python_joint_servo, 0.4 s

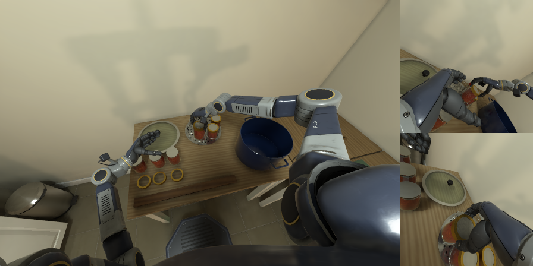R joints 37 84 -110 74 91 -32 -2, 595 -130 171, 0 0 -100, 77 64 0, 64, tips 15 8 124, 24 86 125, 6 87 125, -10 42 56, -22 42 51. L joints 9 2 8 90 86 -68 0, 481 91 236, 4 -100 -7, -100 -4 0, 96, tips 15 12 123, 21 -106 124, 4 -106 125, -12 -107 121, -28 -103 103. Torso joints 690. Base. Camera 107 -18 744, 60 -14 -79, -23 -97 0
right.servo_j([0.640, 1.475, -1.929, 1.298, 1.592, -0.558, -0.033])
right.gripper.move(0.064)
right.move_thumb(0.015, 0.008, 0.124)
right.move_index(0.024, 0.086, 0.125)
right.move_middle(0.006, 0.087, 0.125)
right.move_ring(-0.010, 0.042, 0.056)
right.move_little(-0.022, 0.042, 0.051)
left.servo_j([0.163, 0.033, 0.135, 1.563, 1.497, -1.187, 0.004])
left.gripper.move(0.096)
left.move_thumb(0.015, 0.012, 0.123)
left.move_index(0.021, -0.106, 0.124)
left.move_middle(0.004, -0.106, 0.125)
left.move_ring(-0.012, -0.107, 0.121)
left.move_little(-0.028, -0.103, 0.103)
torso.move(0.690)
base.move(0.000, 0.000, 0.000)

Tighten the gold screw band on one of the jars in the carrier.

right.servo_j([0.627, 1.385, -1.695, 1.122, 1.978, -0.947, -0.964])
right.gripper.move(0.049)
right.move_thumb(0.017, 0.045, 0.117)
right.move_index(0.022, 0.067, 0.123)
right.move_middle(0.006, 0.067, 0.121)
right.move_ring(-0.011, 0.042, 0.056)
right.move_little(-0.021, 0.041, 0.052)
left.servo_j([0.164, 0.034, 0.136, 1.570, 1.494, -1.189, 0.011])
left.move_thumb(0.016, 0.013, 0.123)
left.move_ring(-0.012, -0.107, 0.122)
left.move_little(-0.028, -0.105, 0.103)
torso.move(0.688)
